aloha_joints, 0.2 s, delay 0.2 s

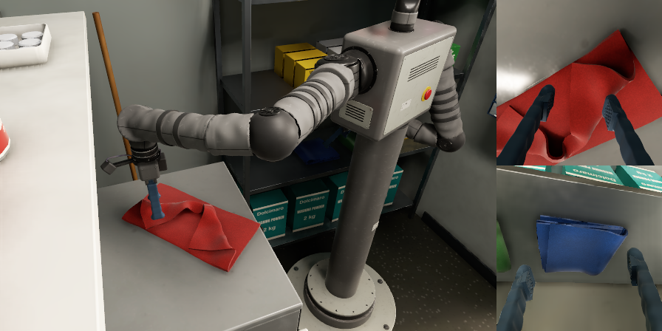R joints -32 8 -5 131 24 -84 34, 325 -241 142, 48 0 -88, 0 100 0, 124. L joints 80 114 -91 97 -116 95 22, 223 720 378, -1 1 -100, 93 -37 -1, 66. Camera -480 994 1037, 61 -52 -60, -65 -76 0
[1.388, 1.989, -1.583, 1.685, -2.028, 1.661, 0.379, 0.53, -0.552, 0.144, -0.082, 2.290, 0.422, -1.460, 0.586, 1.00]

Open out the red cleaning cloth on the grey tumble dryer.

[1.406, 1.982, -1.594, 1.638, -2.000, 1.645, 0.416, 0.53, -0.552, 0.144, -0.082, 2.290, 0.421, -1.461, 0.587, 1.00]
